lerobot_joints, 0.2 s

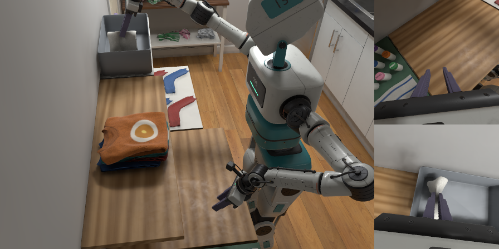R joints 122 27 -91 24 -90 98 -2, 649 -399 1292, 39 -1 -92, -2 -100 0, 10. L joints 42 101 -69 138 70 -37 10, 350 309 912, 41 -28 -87, -58 -82 0, 40. Torso joints 401. Base. Camera 602 1070 2006, -13 -74 -66, -99 17 0
{"right_j1.pos": 121.6, "right_j2.pos": 26.8, "right_j3.pos": -90.8, "right_j4.pos": 24.3, "right_j5.pos": -90.3, "right_j6.pos": 98.5, "right_j7.pos": -1.6, "right_grip.pos": 8, "left_j1.pos": 42.3, "left_j2.pos": 101.2, "left_j3.pos": -69.3, "left_j4.pos": 138.0, "left_j5.pos": 69.6, "left_j6.pos": -36.7, "left_j7.pos": 10.1, "left_grip.pos": 31, "t1.pos": 401.3, "forward.pos": 0.0, "left.pos": 0.0, "turn_left.pos": 0.0}

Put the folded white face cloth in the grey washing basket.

{"right_j1.pos": 120.8, "right_j2.pos": 28.2, "right_j3.pos": -90.7, "right_j4.pos": 27.1, "right_j5.pos": -90.1, "right_j6.pos": 98.2, "right_j7.pos": -0.2, "right_grip.pos": 5, "left_j1.pos": 42.3, "left_j2.pos": 101.2, "left_j3.pos": -69.3, "left_j4.pos": 138.0, "left_j5.pos": 69.6, "left_j6.pos": -36.6, "left_j7.pos": 10.1, "left_grip.pos": 31, "t1.pos": 401.3, "forward.pos": 0.0, "left.pos": 0.1, "turn_left.pos": 0.0}
